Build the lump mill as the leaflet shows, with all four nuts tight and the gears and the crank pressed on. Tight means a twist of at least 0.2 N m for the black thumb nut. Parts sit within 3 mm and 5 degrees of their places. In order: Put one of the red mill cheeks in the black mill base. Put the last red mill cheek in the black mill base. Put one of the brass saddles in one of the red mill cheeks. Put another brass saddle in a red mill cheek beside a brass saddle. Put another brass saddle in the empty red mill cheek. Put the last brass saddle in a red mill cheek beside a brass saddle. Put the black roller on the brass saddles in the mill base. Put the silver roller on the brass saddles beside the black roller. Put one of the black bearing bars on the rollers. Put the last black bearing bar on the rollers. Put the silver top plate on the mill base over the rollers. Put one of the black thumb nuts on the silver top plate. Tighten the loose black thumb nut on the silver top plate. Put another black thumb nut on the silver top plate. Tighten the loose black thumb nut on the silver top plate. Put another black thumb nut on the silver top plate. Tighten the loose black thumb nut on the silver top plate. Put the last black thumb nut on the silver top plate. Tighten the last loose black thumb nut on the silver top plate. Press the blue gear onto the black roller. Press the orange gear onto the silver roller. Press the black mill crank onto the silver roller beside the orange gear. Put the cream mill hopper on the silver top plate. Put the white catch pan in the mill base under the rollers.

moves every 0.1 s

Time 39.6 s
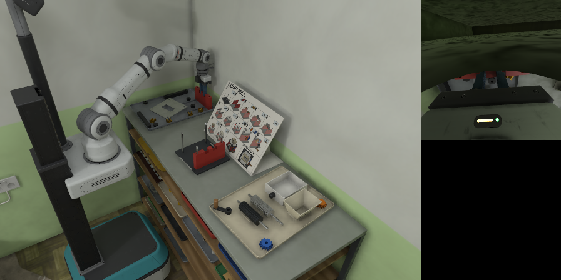C537 R491735684500600500553500415022e434650613

R500494500
R500484500
R500473500
R500465500
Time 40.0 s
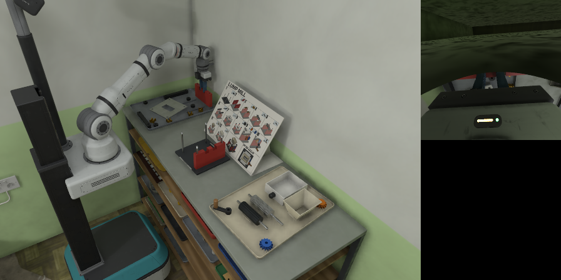C537 R491728684500600500553500415022e433648612

R500463500
R500462500
R500465500
R500471500
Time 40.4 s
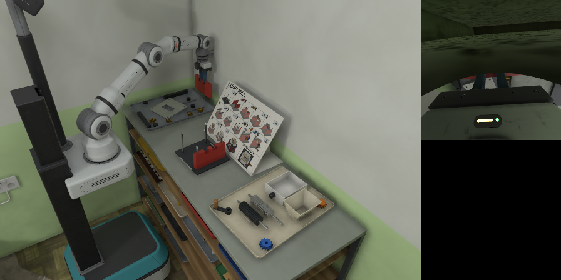C537 R491713684500600500553500415022e432644611

R500480500
R499490500
hold
hold
hold
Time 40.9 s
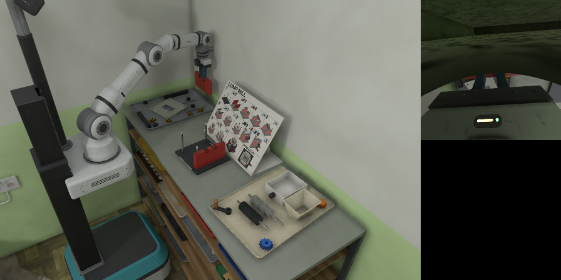C537 R491710684500600500553500415022e432643611

R499486496
R499474489500501500500
R498467473500503500500
R497469456500506500500
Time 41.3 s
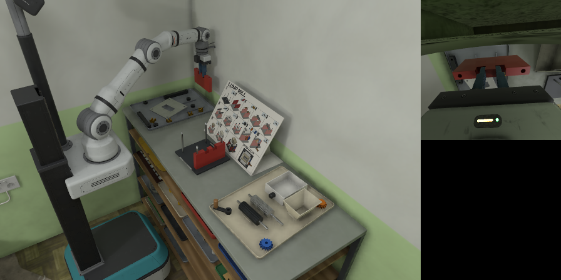C537 R490702679500600500552500414022e430637606

R496476443500514500500
R494484437500522500500
R494491436499528501500
R495494435499531501500
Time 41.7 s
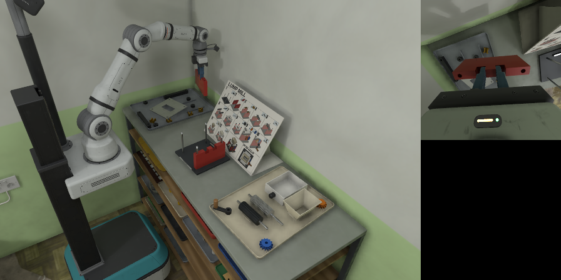C537 R488695654500600500526500403022e423616589

R495497434500534500500
R494498433500536500500
R493499433499536500500
R494499434499536500500
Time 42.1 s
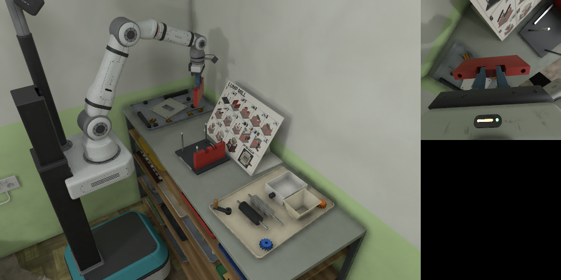C537 R486695626500600500475500403022e415605572

R495499435500535500500
R495498434500534500500
R495499434499531500500
R496500435499528500500
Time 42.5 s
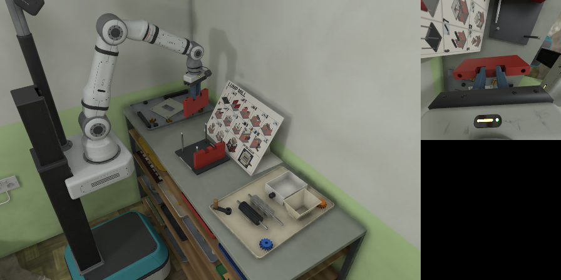C537 R483695598500600501432500426022e407598558

R496502439500521500500
R496503446500514500500
R497506459499507501500
R498508473
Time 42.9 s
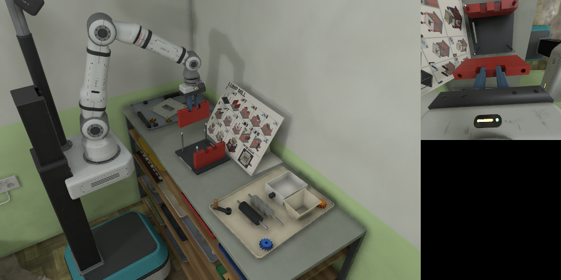C537 R481697575500600501417500444022e402595550

R500506487
hold
hold
hold
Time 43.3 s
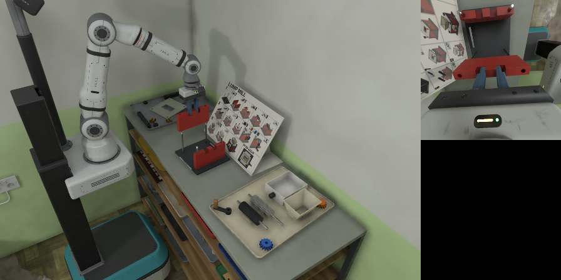C537 R481699572499600500417500444022e402596550

R501503500
R501507500
R501509500
R501508501
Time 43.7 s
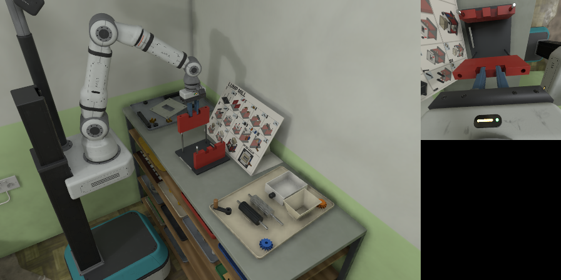C537 R482701572499600500417499444022e404596550

R500511500
R499517500
R500523499
R500526500
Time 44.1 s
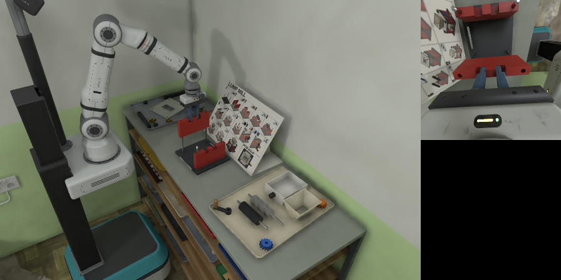C537 R482709572499600500417500444022e407597551

R499528499
R499528499
R500528499
R500528499
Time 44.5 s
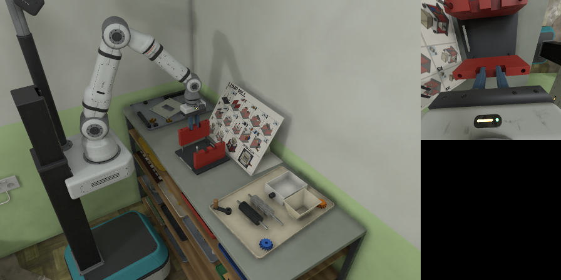C537 R482721572499600500418500443022e414600553

R501526499
R501524499
R501519499
R501513499
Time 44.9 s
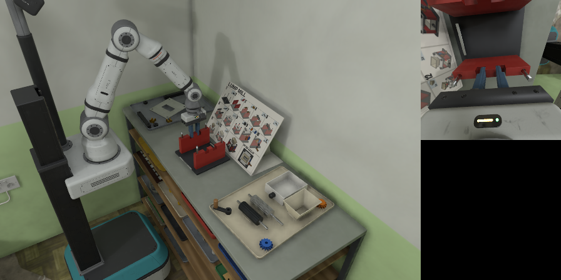C537 R482732572499600500418499443022e422604555

R501506499
hold
hold
R500504499500500500515
R500504499500500500514
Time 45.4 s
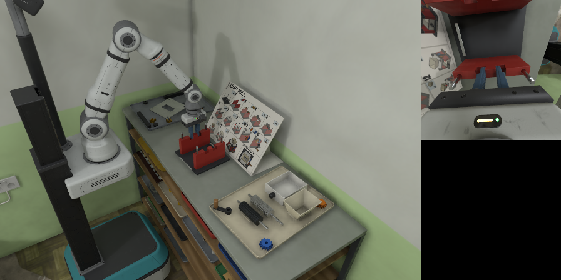C537 R482732572499600500417500444022e422604555

hold
hold
hold
hold
hold
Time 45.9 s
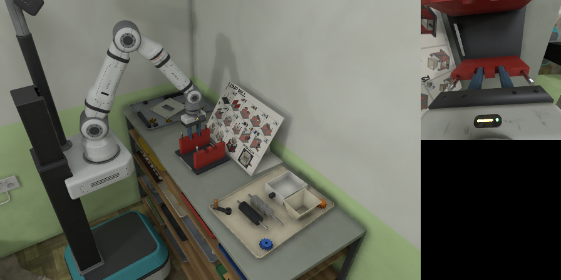C537 R481733571499600501418500443035e422604555

hold
R501496501
R501486501
R494480507
R482482517
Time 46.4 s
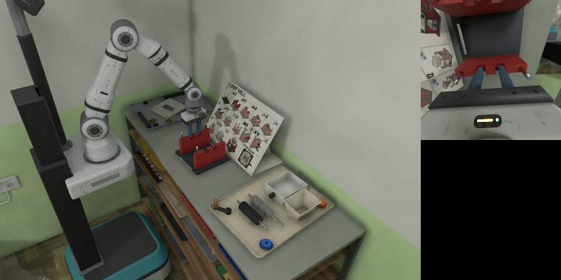C537 R481728573499600500417500444036e419602555

R470489530500497500500
R461494540500492500500
R455496546500487500500
R453498548500484500500
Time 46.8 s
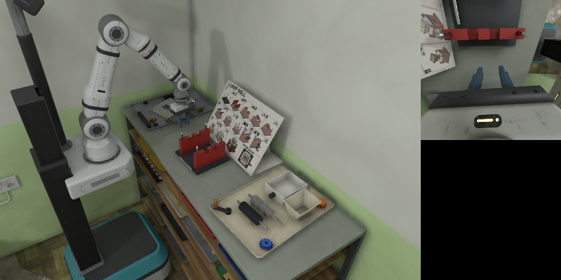C537 R466725588500600500424500435036e409599559

R453500548500481501500
R453500548501480501500
R453500548501480501500
R452500548501480501500
